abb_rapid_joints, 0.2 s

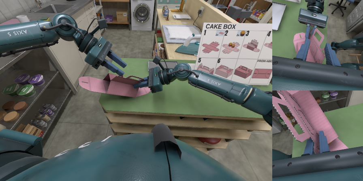R joints 68 27 -83 90 -61 39 -60, 459 87 954, -6 88 -46, 100 9 5, 10. L joints 100 65 -98 112 -49 53 -52, 426 137 1065, 5 -75 -65, -100 -7 -1, 40. Torso joints 405. Base. Head 12 49. Camera 104 15 1330, 64 13 -76, 20 -98 0
T_ROB_R: MoveAbsJ [67.8,27.0,-83.2,89.6,-61.4,38.5,-60.1], vmax, fine, tool0;
T_ROB_R: g_MoveTo 10.3;
T_ROB_L: MoveAbsJ [100.1,64.8,-98.3,112.3,-49.4,53.1,-51.8], vmax, fine, tool0;
T_ROB_L: g_MoveTo 39.9;
Set_torso [405.3];
Set_base [0.0,0.0,0.0];
Set_head [11.5,49.3];

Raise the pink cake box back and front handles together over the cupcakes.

T_ROB_R: MoveAbsJ [67.7,26.4,-83.6,88.8,-61.1,38.5,-59.0], vmax, fine, tool0;
T_ROB_R: g_MoveTo 0.0;
T_ROB_L: MoveAbsJ [98.4,65.6,-98.2,110.2,-48.6,54.3,-55.2], vmax, fine, tool0;
T_ROB_L: g_MoveTo 39.6;
Set_base [-0.1,0.1,0.0];
Set_head [11.6,49.3];
